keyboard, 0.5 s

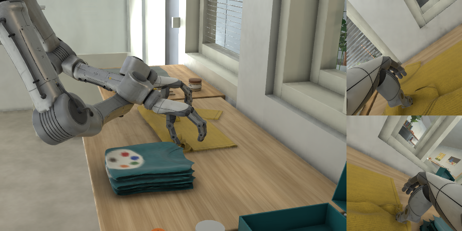R 54 492 1204, 33 94 -8, 91 -34 -24, 62, tips 12 12 134, 25 89 136, 6 90 135, -11 90 131. L 27 493 1515, 32 94 12, -88 34 -33, 61, tips 12 -12 134, 25 -89 135, 7 -90 136, -12 -90 131. Base. Camera 532, 0 33 94, 100 -1 0

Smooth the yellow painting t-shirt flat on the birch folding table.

R> d29 f1 s10 e1 j1 x1 thumb -1 -1 -1 L> d32 f1 w13 e1 j1 x1 thumb 0 0 -1
